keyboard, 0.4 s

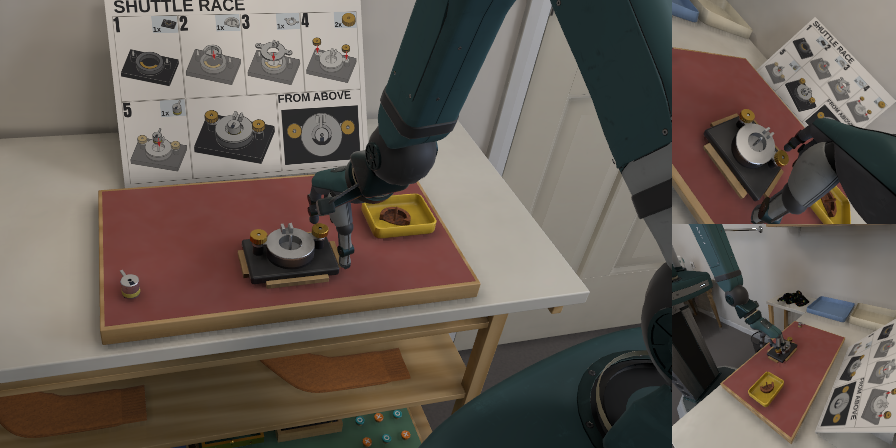R 48 611 751, 0 100 0, -44 0 90, 58, tips 15 -3 125, 15 96 126, 7 44 74. Base. Camera 689, 6 62 79, 100 -9 0

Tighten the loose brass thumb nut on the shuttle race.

> a2 w4 i2 q5 l3 x1
